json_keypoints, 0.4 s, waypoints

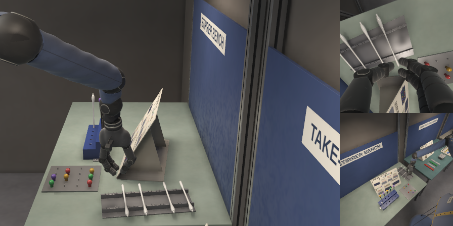R 646 -442 131, 13 13 -98, -81 58 -3, 9, tips 0 -16 177, 15 15 178, -15 15 178. Base. Camera 268 -1818 866, 36 87 -34, 93 -37 3
{"arm": {"points": [630.2, -458.1, 248.7, 657.7, -450.5, 131.2, 634.2, -433.7, 130.4], "thumb": [0.0, -16.5, 176.8], "index": [15.2, 15.0, 178.3], "middle": [-15.2, 15.0, 178.4]}, "base": [0.0, 0.0, 0.000]}

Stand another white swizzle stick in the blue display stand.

{"arm": {"points": [654.4, -492.9, 183.7, 668.7, -496.1, 63.7, 640.0, -490.2, 63.7], "thumb": [0.0, -17.2, 176.1], "index": [15.2, 14.7, 178.6], "middle": [-15.2, 14.6, 178.7]}, "base": [-0.1, 0.0, 0.000]}
